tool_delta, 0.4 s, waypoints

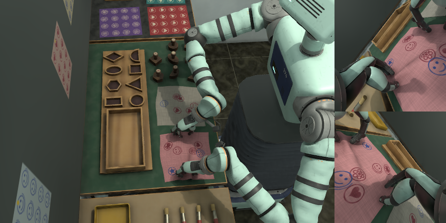R 99 1082 572, -1 100 0, -98 -1 -21, 29, tips 13 15 105, 18 49 106, 3 66 105. L 115 1083 409, 0 100 0, 100 0 -4, 24, tips 13 -24 104, 18 -55 104, 3 -67 105. Base. Camera 1095, 3 85 53, 100 -3 0

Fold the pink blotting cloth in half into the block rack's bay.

R500499503501500500479t501512498i499489497m500494500 L500501502500500500487t500492498i500505500m500505500 B500500500
